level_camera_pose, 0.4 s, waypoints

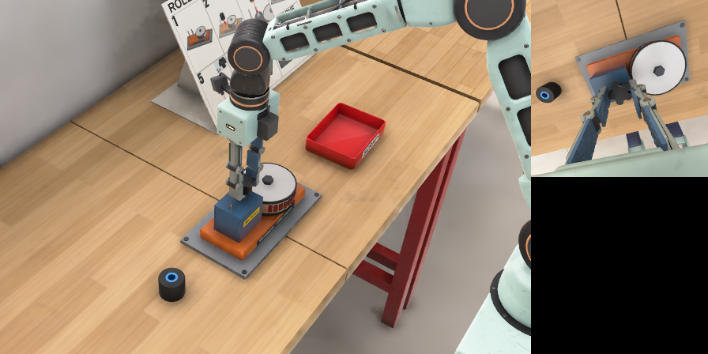R 21 898 968, 0 100 0, 59 0 81, 35. Base. Camera 1890, 4 67 74, 100 -7 0
R505725492500600500559500581035 B500500500

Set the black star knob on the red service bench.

R506720492500600500556500583000
